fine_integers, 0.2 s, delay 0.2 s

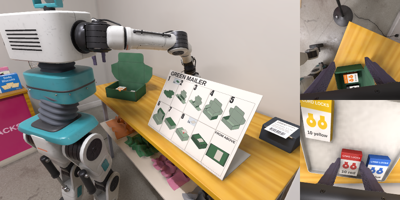R 595 -521 806, 25 -23 -94, 69 72 0, 56. L 524 174 1005, 0 0 -100, 100 0 0, 90. Base. Camera -468 -657 1264, 83 37 -42, 39 -92 -3
59460,-52148,80600,10523,26071,-1785,5598,52361,17408,100517,-22181,-22203,20,9014,0,0,0

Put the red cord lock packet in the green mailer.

59151,-51418,82371,10519,26079,-1798,4476,52366,17406,100515,-22181,-22202,19,9014,12,1,4
